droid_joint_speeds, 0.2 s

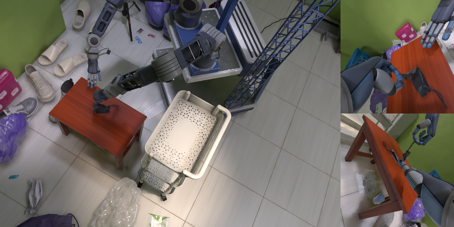R joints 36 102 59 75 -37 26 -75, 750 -18 366, 4 17 -98, 29 94 17, 24, tips 47 87 62, 22 120 82, 4 127 88, -14 121 82. L joints 36 66 33 103 28 -16 -71, 747 184 466, -3 0 -100, -97 23 3, 0, tips 15 -33 91, 16 -45 91, 5 -38 53, -8 -37 47. Torso joints 257. Camera 794 878 1842, -25 -35 -90, -95 28 16

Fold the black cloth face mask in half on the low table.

[0.00, 0.00, 0.00, 0.00, 0.00, 0.00, 0.00, 0.70, 0.000, 0.000, 0.000, 0.000, 0.000, 0.000, 0.000, 0.000, 0.000, 0.000, 0.000, 0.000, 0.05, 0.00, -0.01, 0.19, -0.05, -0.15, 0.04, 1.00, 0.000, 0.000, 0.000, 0.000, 0.000, 0.000, 0.000, 0.000, 0.000, 0.000, 0.000, 0.000, 0.000]
